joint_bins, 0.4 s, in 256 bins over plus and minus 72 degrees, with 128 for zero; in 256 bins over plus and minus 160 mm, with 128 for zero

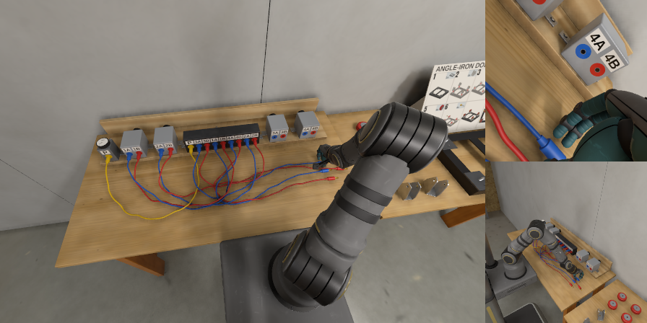R joints 44 33 7 120 -50 -14 20, 440 -234 869, 1 -11 -99, 99 -15 3, 22, tips 13 22 105, 20 56 105, 6 57 105. Torso joints 591. Base. Head -9 55. Camera 11 147 1553, 57 -9 -82, -15 -99 0

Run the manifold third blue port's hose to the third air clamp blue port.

127 129 127 128 130 127 127 61 128 130 128 128 126 128 128 126 128 128 128 128 128 128 128
